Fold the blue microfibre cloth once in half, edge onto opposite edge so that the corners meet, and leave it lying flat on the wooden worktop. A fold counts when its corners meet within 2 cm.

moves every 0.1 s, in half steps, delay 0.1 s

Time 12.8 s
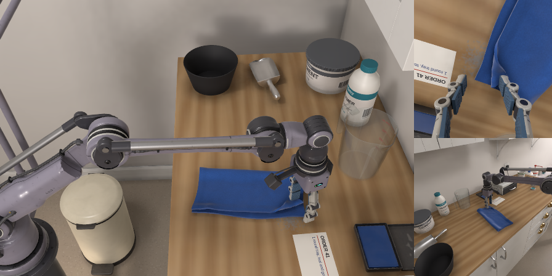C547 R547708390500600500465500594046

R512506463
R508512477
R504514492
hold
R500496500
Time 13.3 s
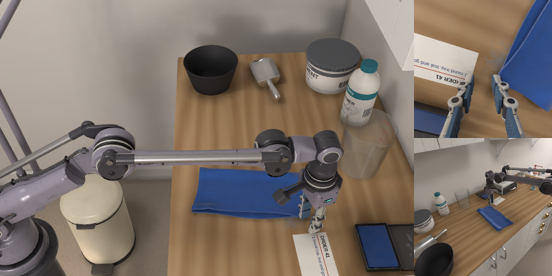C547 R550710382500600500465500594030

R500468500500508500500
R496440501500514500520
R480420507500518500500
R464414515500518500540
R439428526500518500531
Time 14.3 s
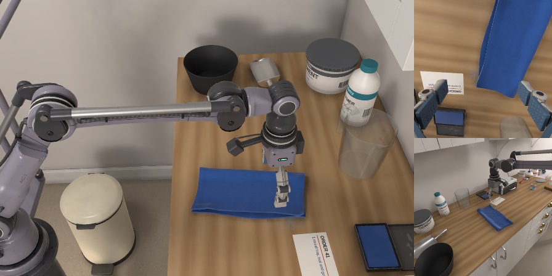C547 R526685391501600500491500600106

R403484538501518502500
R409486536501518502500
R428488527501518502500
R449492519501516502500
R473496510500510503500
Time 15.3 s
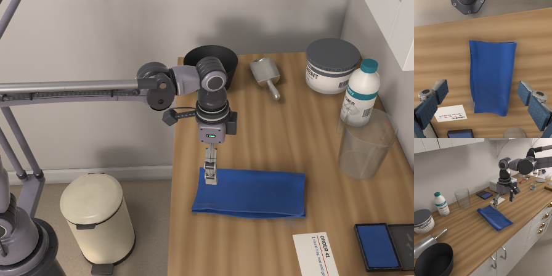C547 R498680401501600500513500599106

hold
hold
hold
hold
hold
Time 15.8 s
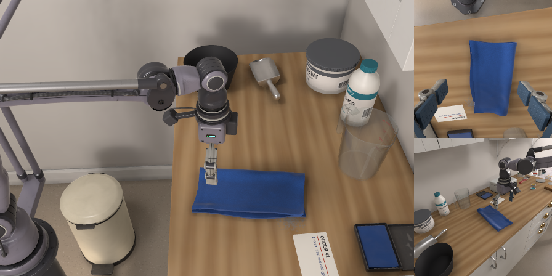C547 R498680401500600500513500599106

hold
hold
hold
hold
hold
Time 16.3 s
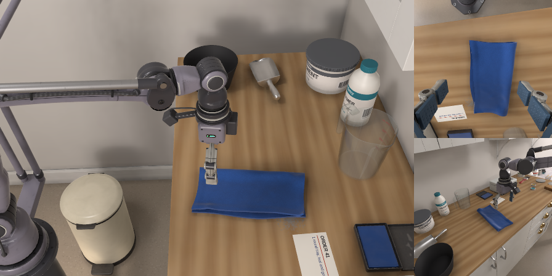C547 R498680401500600500513500599106

done
